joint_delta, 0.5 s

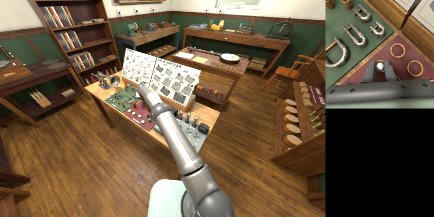R joints -31 74 -2 34 -4 41 13, 777 402 46, 47 18 -86, 35 -94 0, 20. Torso joints 505. Head 5 46. Camera 13 156 718, 70 6 -72, 8 -100 0

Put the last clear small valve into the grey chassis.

R500486500515500499500489 E499500
